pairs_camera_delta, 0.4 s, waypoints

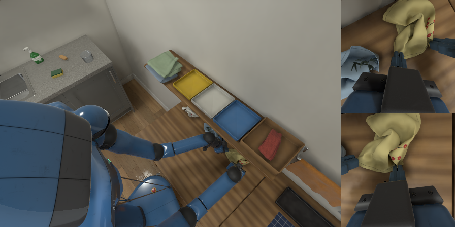R 426 340 1071, 44 8 89, 73 54 -41, 2. L 371 243 1125, 65 43 62, -5 85 -53, 2. Base. Camera 1138, -9 -54 -84

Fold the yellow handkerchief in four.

R: position x=-6 y=+0 z=-8 rotation rx=-0.4 ry=-0.7 rz=-2.2 grip=+2 | L: position x=-18 y=+4 z=-7 grip=-2 | base forward=+0 left=+0 turn_left=+0.0
